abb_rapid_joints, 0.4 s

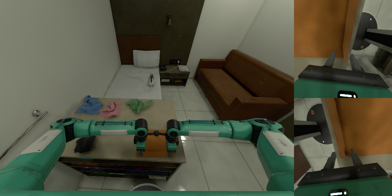R joints 62 41 -96 119 70 -81 -7, 379 -138 847, -19 1 -98, 98 -4 -19, 48. L joints 58 25 -91 110 68 -88 -6, 384 34 846, -19 1 -98, -98 4 19, 48. Torso joints 724. Base. Head 0 42. Camera 139 0 1521, 74 0 -67, 0 -100 0
T_ROB_R: MoveAbsJ [61.8,40.6,-96.5,118.5,69.6,-80.7,-7.5], vmax, fine, tool0;
T_ROB_R: g_MoveTo 48.3;
T_ROB_L: MoveAbsJ [57.6,24.7,-91.2,110.5,67.8,-88.1,-6.1], vmax, fine, tool0;
T_ROB_L: g_MoveTo 47.5;
Set_torso [723.6];
Set_base [0.0,0.0,0.0];
Set_head [0.1,42.1];

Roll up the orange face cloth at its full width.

T_ROB_R: MoveAbsJ [61.5,41.7,-99.8,126.0,55.4,-80.4,1.5], vmax, fine, tool0;
T_ROB_L: MoveAbsJ [57.5,25.4,-94.4,117.9,55.6,-88.4,1.7], vmax, fine, tool0;
Set_torso [722.1];
Set_head [0.2,42.0];
